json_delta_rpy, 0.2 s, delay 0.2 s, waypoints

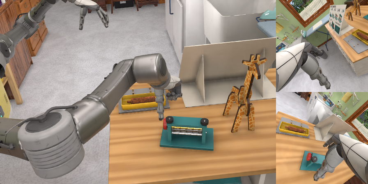R 697 -131 172, 3 0 -100, 66 75 2, 72, tips 9 -10 133, 16 111 135, 7 47 80, -11 43 71. L 490 464 266, 0 0 -100, -100 0 0, 104, tips 9 10 133, 25 -112 135, 6 -113 135, -11 -113 131. Camera 510 -903 758, 10 83 -55, 98 -17 -8

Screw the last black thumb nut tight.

{"right": {"position": {"x": -34.7, "y": -24.3, "z": 30.0}, "rotation": {"roll": -0.1, "pitch": 0.1, "yaw": 0.3}, "grip": 0.69, "thumb": {"thumb_x": -0.6, "thumb_y": -0.2, "thumb_z": -0.2}, "index": {"index_x": 0.0, "index_y": 1.8, "index_z": -0.2}, "middle": {"middle_x": 0.0, "middle_y": 0.8, "middle_z": -1.2}, "ring": {"ring_x": 0.0, "ring_y": 0.3, "ring_z": -0.9}}, "left": {"position": {"x": -0.4, "y": -0.1, "z": 0.3}, "rotation": {"roll": 0.1, "pitch": -0.1, "yaw": 0.0}}}
